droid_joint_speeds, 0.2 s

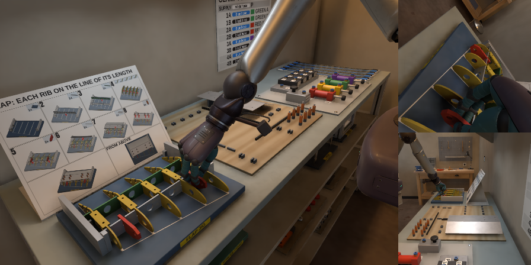R joints 18 53 45 115 -56 0 -31, 456 235 57, 27 -1 -96, 3 100 0, 4, tips 15 37 124, 24 55 125, 7 56 125, -10 43 56, -22 42 51. Torso joints 765. Base. Camera 76 590 444, 63 -62 -46, -72 -69 -7

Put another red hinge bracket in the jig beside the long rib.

[0.00, 0.00, 0.00, 0.00, 0.00, 0.00, 0.00, 0.91, 0.000, -0.012, 0.000, 0.001, 0.011, 0.000, 0.001, 0.011, 0.000, 0.000, 0.000, 0.000, 0.000, 0.000, 0.000, 0.000, 0.000, 0.000, 0.00]
